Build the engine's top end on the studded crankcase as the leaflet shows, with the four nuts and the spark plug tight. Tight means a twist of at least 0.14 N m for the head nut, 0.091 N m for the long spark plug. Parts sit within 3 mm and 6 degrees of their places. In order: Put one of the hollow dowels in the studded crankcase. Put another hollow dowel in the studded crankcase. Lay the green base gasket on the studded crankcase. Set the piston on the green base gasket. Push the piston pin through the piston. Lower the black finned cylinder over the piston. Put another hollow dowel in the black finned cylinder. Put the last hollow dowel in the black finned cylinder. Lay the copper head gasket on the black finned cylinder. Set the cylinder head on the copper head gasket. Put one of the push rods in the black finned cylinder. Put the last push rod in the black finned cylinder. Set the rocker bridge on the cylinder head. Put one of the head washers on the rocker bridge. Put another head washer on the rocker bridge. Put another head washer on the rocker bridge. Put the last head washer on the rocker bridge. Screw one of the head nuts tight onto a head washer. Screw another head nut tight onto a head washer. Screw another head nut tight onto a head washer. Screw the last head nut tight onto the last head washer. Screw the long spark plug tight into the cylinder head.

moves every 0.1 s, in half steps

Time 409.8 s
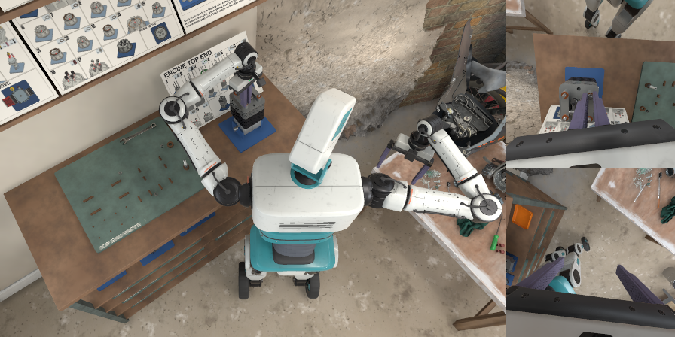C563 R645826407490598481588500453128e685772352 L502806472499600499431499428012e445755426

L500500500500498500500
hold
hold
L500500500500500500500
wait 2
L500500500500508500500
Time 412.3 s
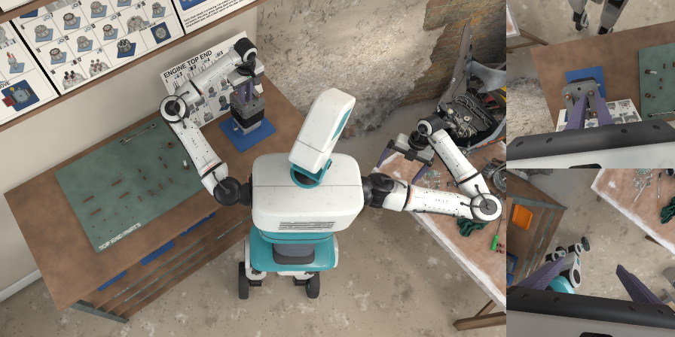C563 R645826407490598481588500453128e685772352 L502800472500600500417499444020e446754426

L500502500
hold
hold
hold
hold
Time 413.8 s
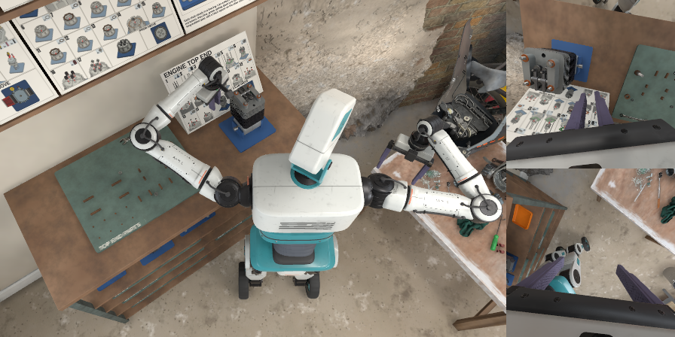C563 R645826407490598481588500453128e685772352 L469805468497598518445513417024e424759404

L406552487506466500500
L409558483502468500500
L414560482500470500500
L416560481499470498500
L416560481495468497500
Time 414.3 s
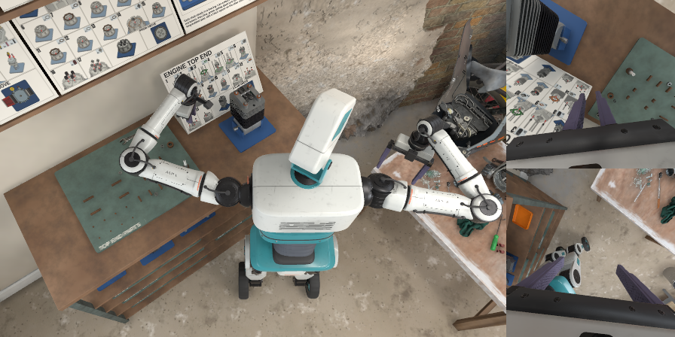C563 R645826407490598481588500453128e685773352 L445821464493598517473514405025e415771388

L416558481493468496500
L418558481491470496500
L418560481489472493500
L419560479489472493500
L422558480489472493500
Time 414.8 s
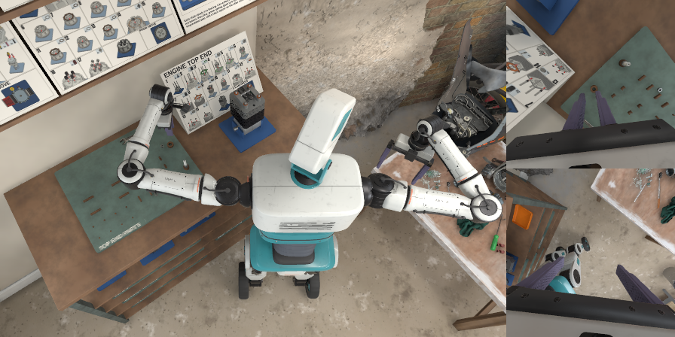C563 R645826407490598481588500453128e685773352 L422838459496600506501506400025e412777380

L430554484490474491500
L447546489491478494500
L465538491495486497500
L480536497498494500500
L488538499498498500500
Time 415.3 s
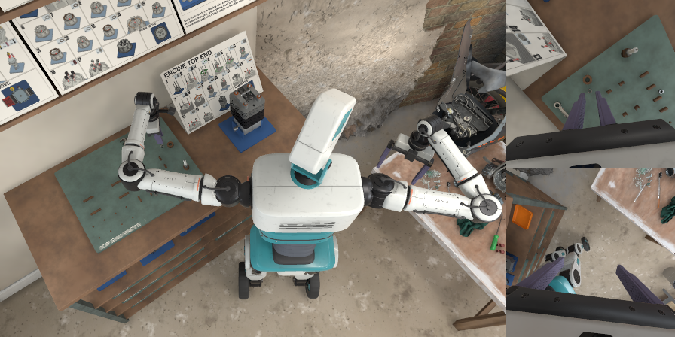C563 R645826407490598481588500453128e685773352 L411850456501600499515499401025e412779380

L496538501
L500536502
L502522500
hold
hold
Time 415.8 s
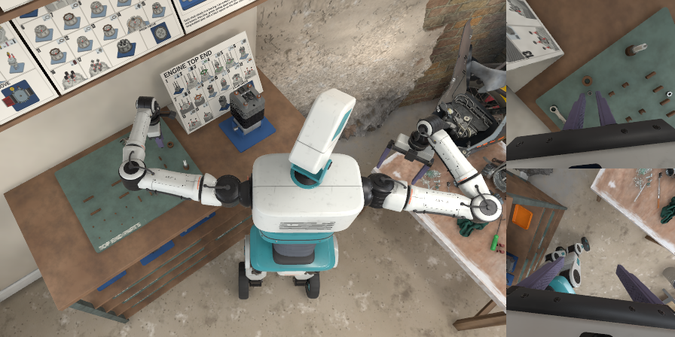C563 R645826407490598481588500453128e685773352 L411856456501600499515499401025e412780381

hold
L495518503502496500500e503496503
L493536504502492500500e502498507
L495538505e502502509
L498530501500498500500e501504504
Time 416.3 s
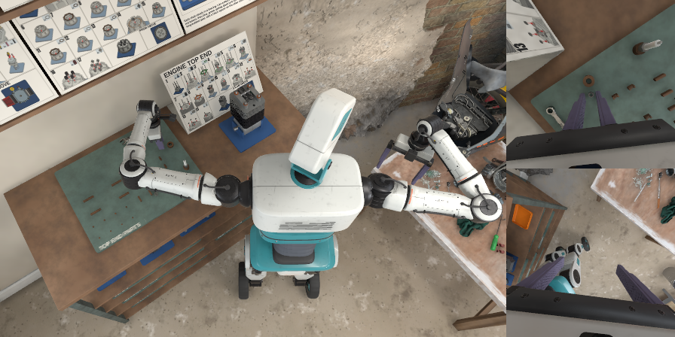C563 R645826407490598481588500453128e685772352 L410863457501600499519499402025e413780382

L498522500e501502502
L498516500e500502502
Le502500500
hold
hold
L502500500500500500475
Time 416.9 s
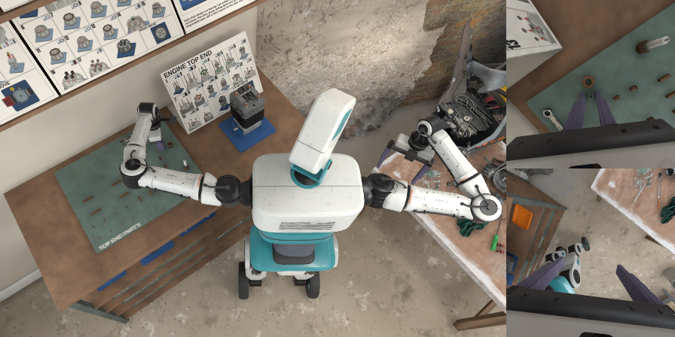C563 R645826407490598481588500453128e685772352 L410865457501600500519499402025e413780383

hold
L500500500
hold
hold
hold
L499470498
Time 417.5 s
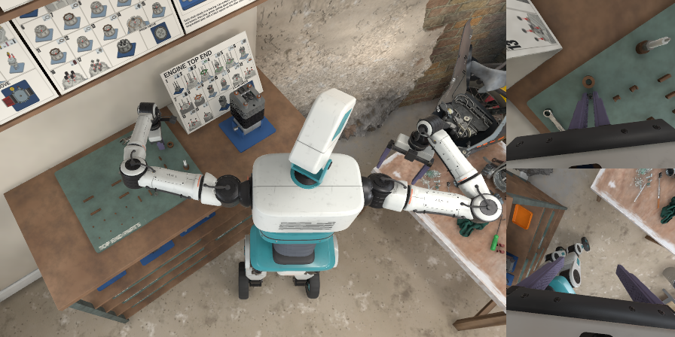C563 R645826407490598481588500453128e685772352 L410865457501600499519499402012e413780383

L500438498
L504420499
L511418507500500500500
L525422523507496504500
L542430539516492510500
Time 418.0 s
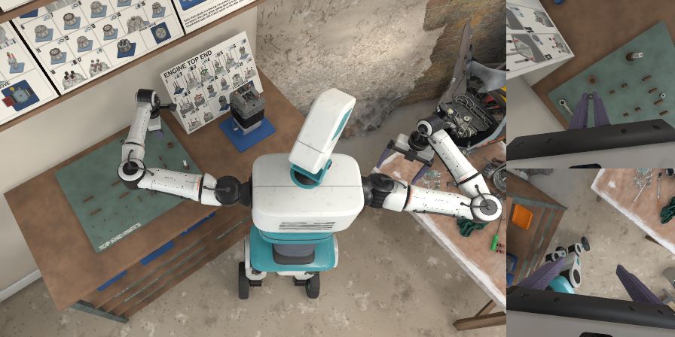C563 R645826407490598481588500453128e685772352 L414844460498600504521504402012e412778381

L554440555523490514500
L566450566527490515500
L576456569526488511500
L580454566524490504500e511474538
L584454560523490500500
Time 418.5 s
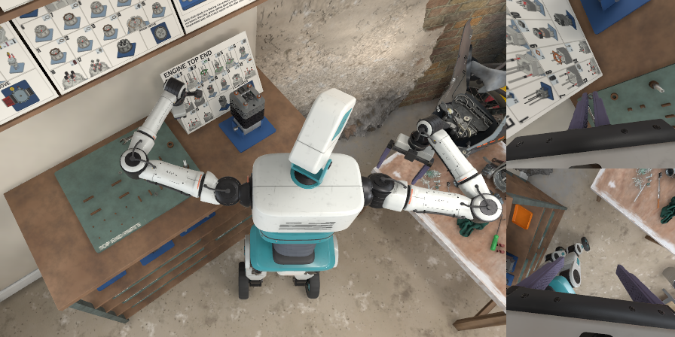C563 R645826407490598481588500453128e685772352 L433830477487596526529529409012e414774388

L585454554521490497500
L589458549516492496500
L590458543508492492500
L594456538505492489500
L595454534503492486500e537462557
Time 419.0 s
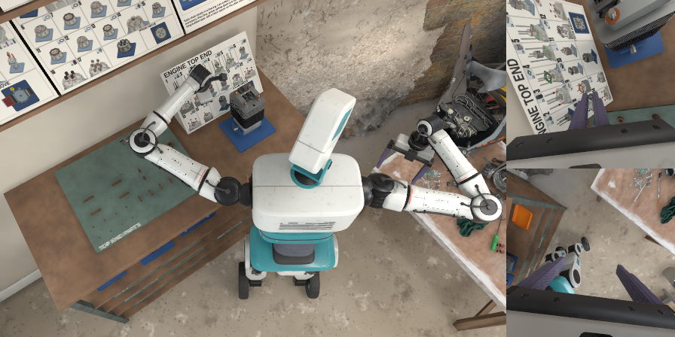C563 R645826407490598481588500453128e685772352 L458818489491593535539536415012e421767402

L596452530497490487500
L595452524491490487500
L596454520487492486500
L597456516483492487500
L597454510478490490500
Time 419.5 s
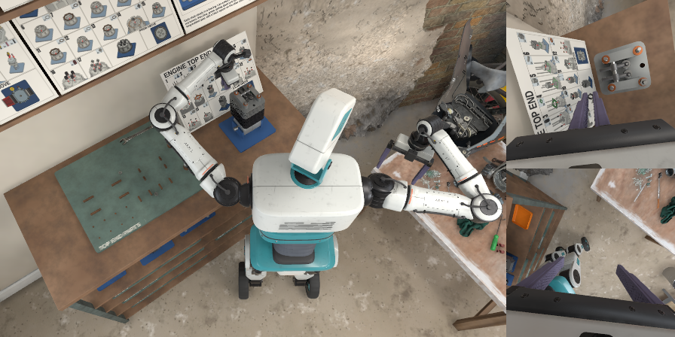C563 R645826407490598481588500453128e685772352 L484805495499597522551520416012e437756420

L593454507473488493500
L586458503472490497500
L574466500476492498500
L552478499484492498500
L529492499490494499500
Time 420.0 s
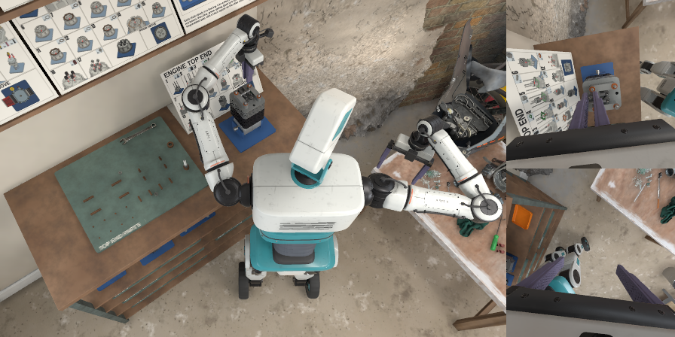C563 R645826407490598481588500453128e685772352 L504796495501600501558500419012e462750434

L512506501
L506514501
L502516500
L500516498
hold
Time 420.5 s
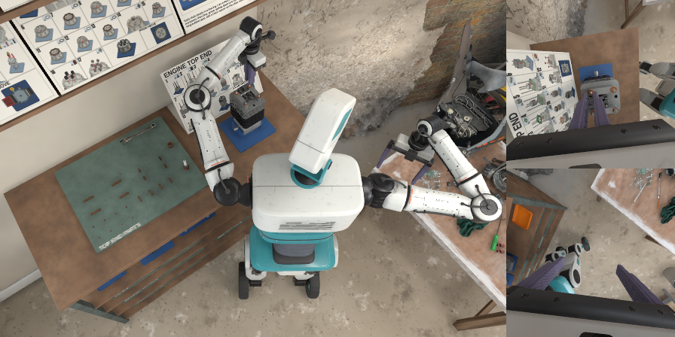C563 R645826407490598481588500453128e685772352 L505799494501600500558500419012e463751435

hold
hold
L500502500
L498506501498500500500
L498510501
L500510500
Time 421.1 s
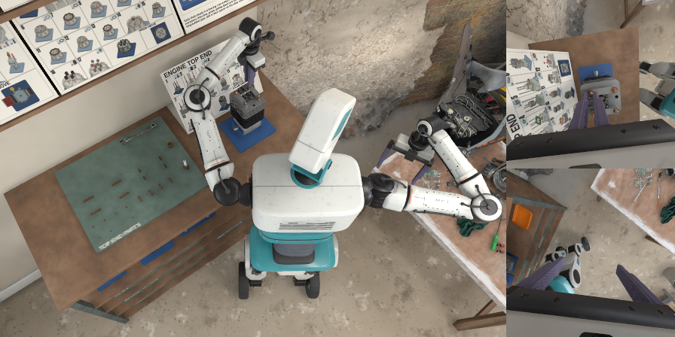C563 R645826407490598481588500453128e685772352 L505801495501600499558499419012e463752435

L500510498
L500510500e497498497
L500508500
L500504500
L498506500
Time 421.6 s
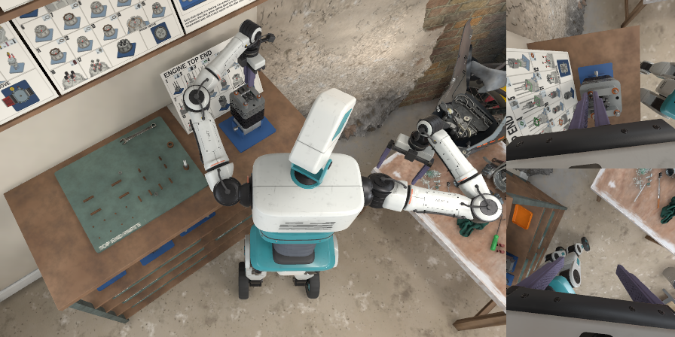C563 R645826407490598481588500453128e685772352 L505803494501600499558499419012e462752435

L500506500
L500506500
L500508500
L500508500
L500508500
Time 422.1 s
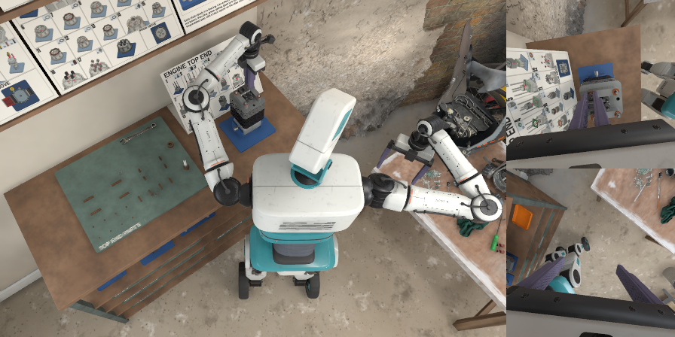C563 R645826407490598481588500453128e685772352 L505805494501600499559499419012e462753435

hold
L500500500
hold
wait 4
L500500500500518500500
L500502500500538500500
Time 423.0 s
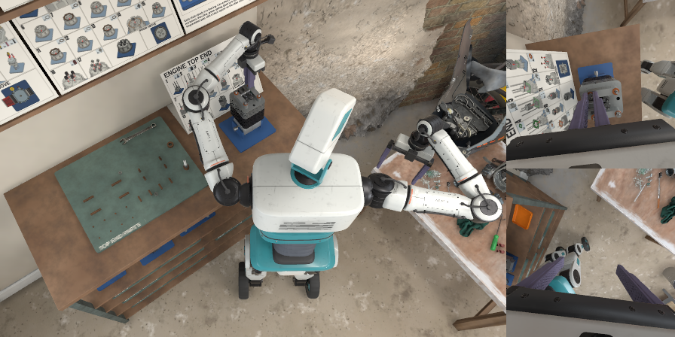C563 R645826407490598481588500453128e685772352 L505805494501600499554499416012e462753435

L500502500500562500500
L500502500500584500500
L500502500500594500500
L500502500500596500500
L500502500500596500500
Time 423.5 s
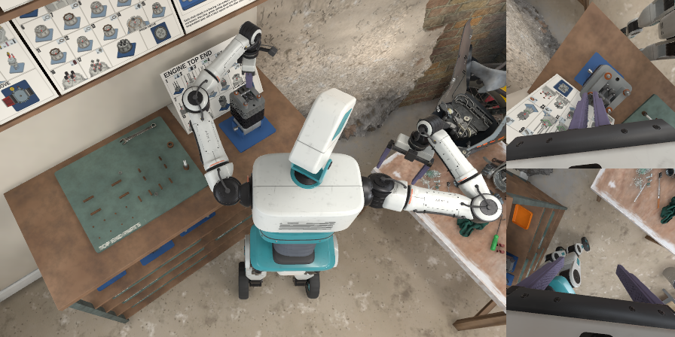C563 R645826407490598481588500453128e685772352 L505805495500600499482499402012e462755436

L500502498500596500500
L500502498498596500500
L500500498498596500500
L499500498500596500500
L499500498500596500500e498500500
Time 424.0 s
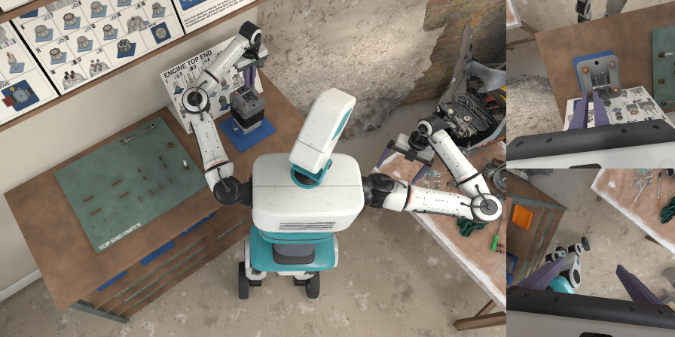C563 R645826407490598481588500453128e685772352 L506805495499600499411499454012e461757436

L499500498498596500500
L499500498498592500500
L499500498500572500500
L499500498500548500514
L499500498500524502506
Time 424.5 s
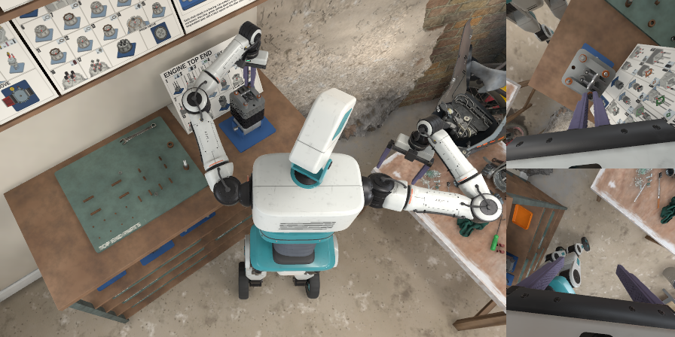C563 R645826407490598481588500453128e685772352 L506805494499600500403499524012e461758437

hold
hold
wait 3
L500500500
hold
hold
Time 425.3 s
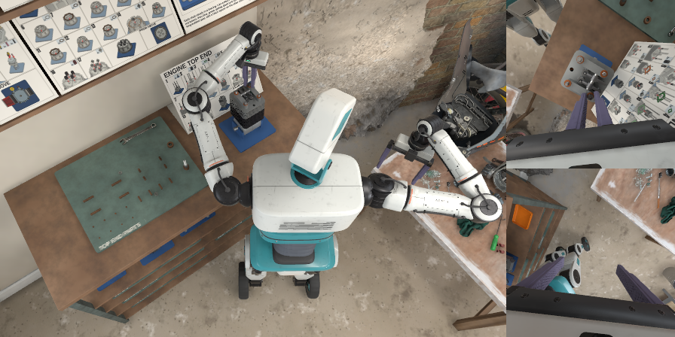C563 R645826407490598481588500453128e685772352 L505805494498600500404499527018e462758437

L500500500500484498500
L501500502500462498500
L500500500500432500500
L500500500500406500500
L500500500500394500500
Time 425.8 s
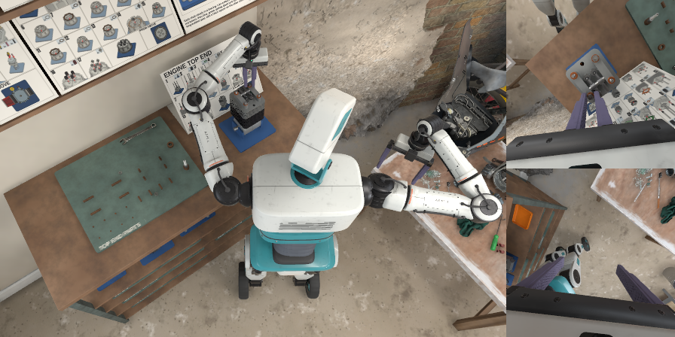C563 R645826407490598481588500453128e685772352 L506805494499600499402499480018e461757436

L500500500500390500500e501488496
L500500500500390500500
L500498500500392500500
L500500500500392500500
L500500500500390500500
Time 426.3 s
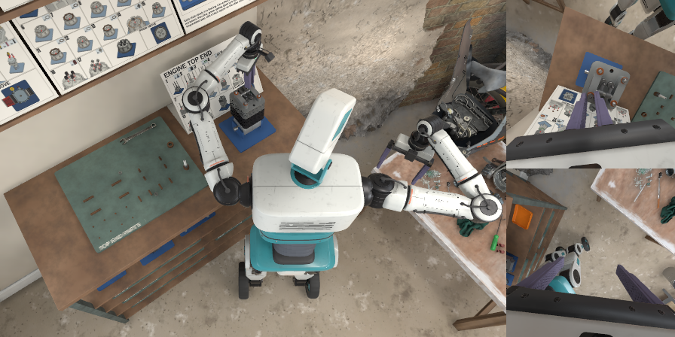C563 R645826407490598481588500453128e685772352 L505805495500600499467499406018e462755436

L500500500500390498500
L500500500500392498500
L500500500500392500500e501486496
L500500500500390500500
L500500500500390500500
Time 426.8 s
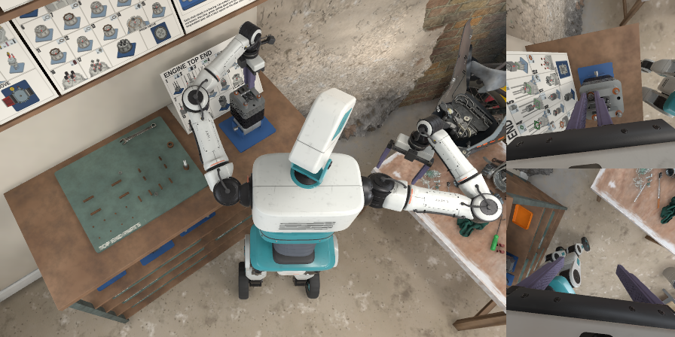C563 R645826407490598481588500453128e685772352 L505805495501600500564499423018e462753435

L500500500500392500500
L500500500500392500500
L500500500500390500500
L500500500500390500500
L502500500500392500500e505484495
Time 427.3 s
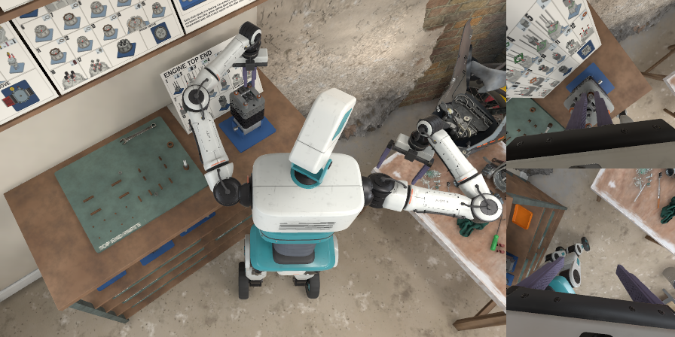C563 R645826407490598481588500453128e685772352 L504805494501600501599499515018e462751434

L502500500500392500500
L500500500500390500500
L500500500500390500500
L500500500500392500500
L500500500500392500500
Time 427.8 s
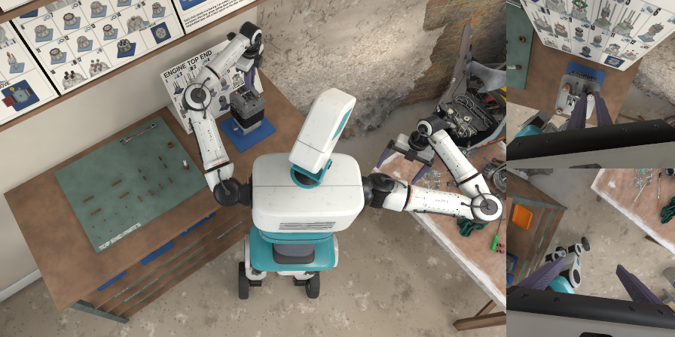C563 R645826407490598481588500453128e685772352 L505805494500600501538499592018e463747433

L500498500500396500500
L500498500500420500500
L500500498498448500500
L500502498498474500500
hold
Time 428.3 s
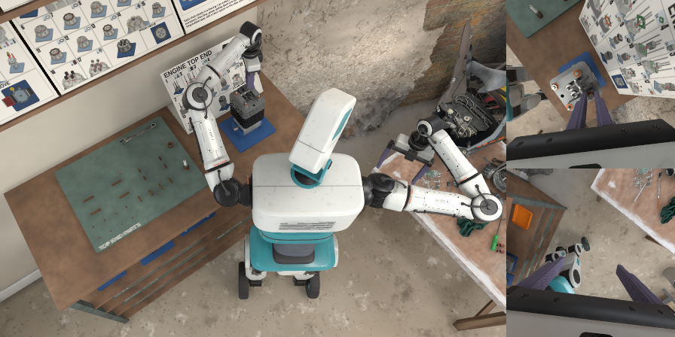C563 R645826407490598481588500453128e685772352 L505805493500600500476499597018e464746432

hold
L500500500500502500482
hold
hold
hold
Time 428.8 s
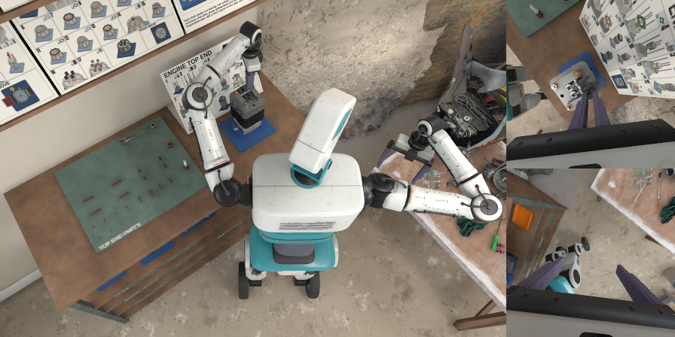C563 R645826407490598481588500453128e685772352 L505805494500600501476499597012e464746432

hold
hold
L500500500500502500500
L500500500500516500500
L498500500500536500500e500498498
L498500500500568500500
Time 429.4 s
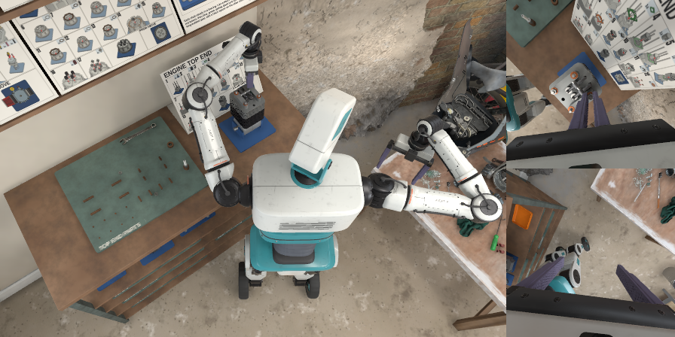C563 R645826407490598481588500453128e685772352 L505805494500600501496499600012e464746432

L498500500500594500500
L498500500500606500500
L498502500500608500500
L498502500500608500500
L498500500500608498500
